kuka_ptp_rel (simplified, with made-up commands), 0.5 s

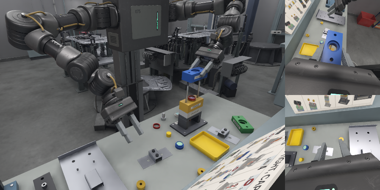R joints 88 69 -118 109 -18 -27 -78, 582 -437 159, 70 12 -70, 17 -98 0, 41. L joints 98 22 -114 98 -16 15 -97, 533 -64 279, -3 -78 -62, -100 4 0, 52. Torso joints 892. Base. Camera 953 -681 528, -71 54 -45, 61 79 -2

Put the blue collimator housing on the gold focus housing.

R: PTP_REL {A1 0.21, A2 0.10, A3 0.05, A4 0.17, A5 -0.26, A6 -0.02, A7 0.11}
L: PTP_REL {A1 -0.50, A2 -0.21, A3 -0.73, A4 -0.37, A5 0.82, A6 0.10, A7 -0.14}
L: GRIP(42.1)
SET_torso({t1 -1.3})
